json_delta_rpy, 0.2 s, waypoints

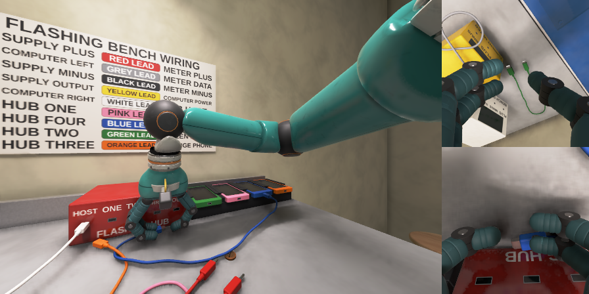R 468 -199 7, 19 -7 -98, 35 94 0, 24, tips 0 -21 130, 12 20 131, -12 20 130. L 336 436 235, 19 9 -98, -44 90 0, 24, tips 0 21 146, 12 -20 147, -12 -20 147. Base. Head -45 0. Camera 163 -64 188, 71 -71 0, -71 -71 0

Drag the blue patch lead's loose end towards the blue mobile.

{"right": {"position": {"x": -8.5, "y": 1.4, "z": 0.0}, "grip": 0.20, "thumb": {"thumb_x": 0.0, "thumb_y": 0.5, "thumb_z": 0.4}, "index": {"index_x": 0.0, "index_y": -0.1, "index_z": 0.1}, "middle": {"middle_x": 0.0, "middle_y": 0.8, "middle_z": 0.1}}, "left": {"position": {"x": -0.1, "y": 0.0, "z": 0.0}, "thumb": {"thumb_x": 0.0, "thumb_y": 0.3, "thumb_z": 0.1}, "index": {"index_x": 0.0, "index_y": 0.6, "index_z": -0.5}, "middle": {"middle_x": 0.0, "middle_y": 0.1, "middle_z": 0.1}}}
